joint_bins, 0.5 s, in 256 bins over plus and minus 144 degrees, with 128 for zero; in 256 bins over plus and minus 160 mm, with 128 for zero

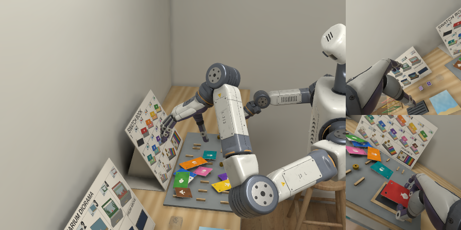R joints -42 61 30 114 69 -40 6, 421 -451 55, 11 17 -98, 99 4 12, 33, tips 15 14 112, 16 79 113, 7 45 63, -11 43 56, -22 42 51. L joints 81 45 -36 111 65 -115 46, 519 247 413, 0 0 -100, -100 0 0, 96, tips 15 12 123, 21 -106 124, 4 -106 125, -13 -107 122, -28 -104 102. Torso joints 697. Base. Camera 329 1364 1015, 18 -89 -42, -98 -19 -2

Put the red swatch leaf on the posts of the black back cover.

128 127 127 128 125 129 129 49 128 128 128 128 128 128 128 128 128 128 128 128 128 128 128 128 128 128 128 128 128 128 255 128 128 128 128 128 128 128 128 128 128 128 128 128 128 128 128 128 128 128
